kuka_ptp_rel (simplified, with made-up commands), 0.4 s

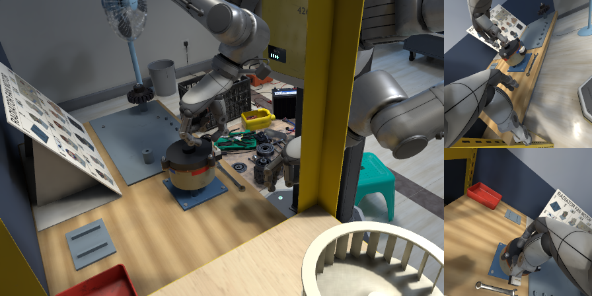R joints 116 24 -93 100 -98 87 -58, 513 78 138, 0 0 -100, 92 -40 0, 10, tips 17 32 122, 18 70 123, 7 47 80, -11 43 71. L joints 103 97 -126 128 -71 22 153, 429 266 67, 0 0 -100, -56 83 0, 104, tips 9 10 133, 26 -112 134, 7 -112 135, -11 -43 71. Torso joints 660. Base. Camera 901 583 553, -53 -63 -56, -72 69 -8

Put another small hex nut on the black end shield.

R: PTP_REL {A1 0.09, A2 5.81, A3 -0.19, A4 5.57, A5 -0.26, A6 -0.14, A7 -0.22}
R: GRIP(9.8)
L: PTP_REL {A1 -0.04, A2 0.05, A3 0.01, A4 0.00, A5 0.07, A6 0.00, A7 -0.11}
L: GRIP(103.1)
